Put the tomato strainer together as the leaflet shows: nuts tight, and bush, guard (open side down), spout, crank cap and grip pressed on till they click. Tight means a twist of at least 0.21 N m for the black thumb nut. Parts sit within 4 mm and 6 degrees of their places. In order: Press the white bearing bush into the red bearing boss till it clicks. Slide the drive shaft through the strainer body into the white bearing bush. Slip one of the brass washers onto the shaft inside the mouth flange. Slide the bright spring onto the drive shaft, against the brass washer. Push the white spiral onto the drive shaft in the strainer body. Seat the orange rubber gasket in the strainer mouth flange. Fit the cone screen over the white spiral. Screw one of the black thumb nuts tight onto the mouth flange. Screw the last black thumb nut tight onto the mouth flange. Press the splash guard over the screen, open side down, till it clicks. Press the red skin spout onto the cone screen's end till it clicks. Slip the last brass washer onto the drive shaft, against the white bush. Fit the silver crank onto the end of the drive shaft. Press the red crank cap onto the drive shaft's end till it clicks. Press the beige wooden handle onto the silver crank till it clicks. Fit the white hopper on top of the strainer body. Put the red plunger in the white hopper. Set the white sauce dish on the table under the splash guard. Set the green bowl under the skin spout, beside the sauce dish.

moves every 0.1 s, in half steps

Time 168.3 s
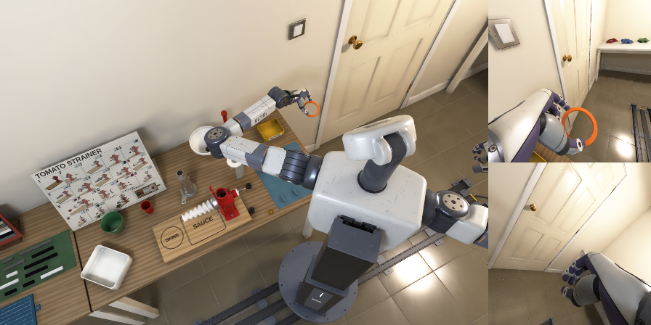C559 R707786418506593537516462591008t515535625i523559625m506559625r490540566l478539560e704731298 L553798500551586492471509405041t517493625i514417625m506455563r490457556l478458551e458759426

L499500498501466497500
hold
L500498500500494500500
hold
hold
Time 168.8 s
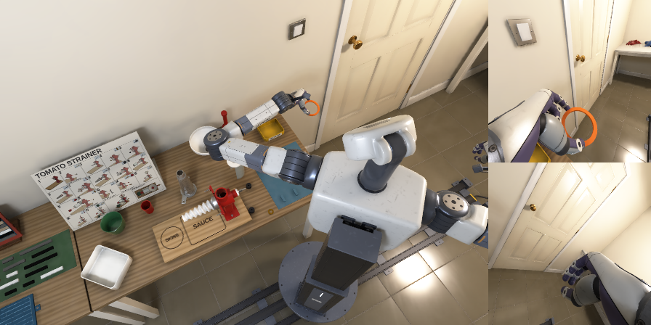C559 R707786418506593537516462591008t515535625i523559625m506559625r490540566l478539560e704731298 L553797500553585501486510401041t517492625i514417625m506455563r490457556l478458551e457760425

Lt500484499i502514499
B498502506
B496505516
B492508527
L494502501 B488510538
